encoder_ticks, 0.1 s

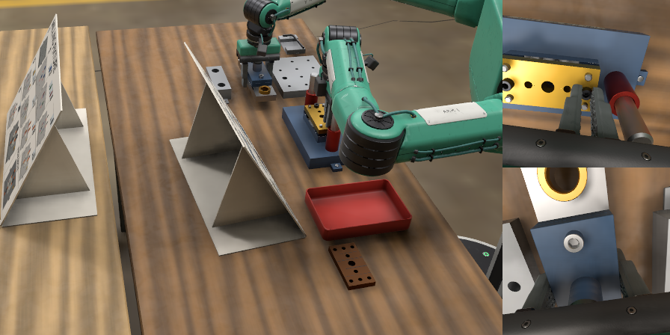R joints 91 26 -95 76 -88 85 -64, 701 -142 29, 0 0 -100, 92 39 1, 56. L joints 94 35 -89 117 94 -91 102, 489 100 88, 0 0 -100, -34 94 -1, 11. Torso joints 523. Camera 508 1461 958, 9 -79 -61, -99 -16 5
3083,2348,970,2910,1041,3020,1322,56,3121,2448,1035,3377,3119,1012,3203,11,523

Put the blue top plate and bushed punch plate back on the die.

3088,2349,973,2913,1044,3026,1324,46,3107,2449,1049,3381,3111,1002,2876,0,524
